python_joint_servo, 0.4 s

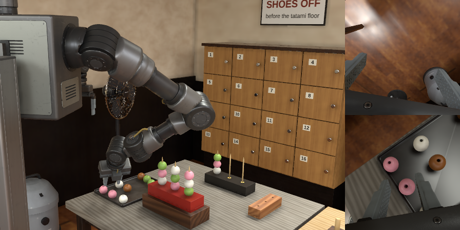R joints 46 46 -119 119 23 -53 -117, 370 -184 74, 52 30 -80, 50 -87 0, 40. L joints 52 -16 -14 60 4 -113 18, 650 44 277, 0 0 -100, 0 100 0, 110. Torso joints 930. Camera -961 -617 658, 96 14 -23, 15 -99 1
right.servo_j([0.804, 0.807, -2.073, 2.085, 0.405, -0.927, -2.045])
right.gripper.move(0.040)
left.servo_j([0.899, -0.278, -0.245, 1.041, 0.063, -1.971, 0.309])
left.gripper.move(0.110)
torso.move(0.930)

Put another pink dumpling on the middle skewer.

right.servo_j([0.759, 0.766, -2.070, 1.959, 0.414, -0.852, -2.027])
left.servo_j([0.898, -0.278, -0.245, 1.042, 0.063, -1.971, 0.309])
